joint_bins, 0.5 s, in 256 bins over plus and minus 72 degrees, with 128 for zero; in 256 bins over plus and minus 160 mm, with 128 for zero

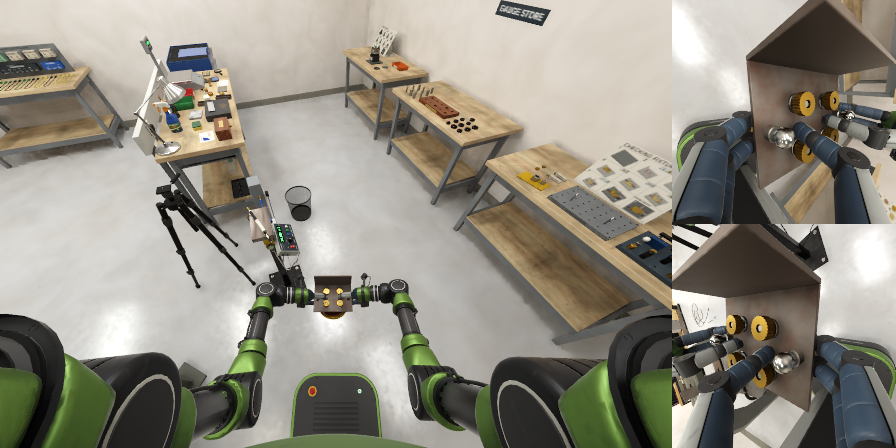R joints 2 1 65 80 -84 58, 448 -35 87, 13 62 -78, 7 -79 -61, 23, tips 0 -19 146, 12 25 149, -12 18 147. L joints 6 -2 69 79 -85 57, 446 65 90, 18 -61 -77, -6 -79 61, 23, tips 0 18 145, 12 -26 149, -12 -19 147. Torso joints 845. Base. Head 0 52. Camera 113 5 1024, 62 0 -79, 0 -100 0

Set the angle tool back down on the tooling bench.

128 128 128 128 128 128 17 128 128 128 128 128 128 128 128 128 128 128 128 128 128 128 18 128 128 128 128 128 128 128 130 127 128 165 59 98 128 128
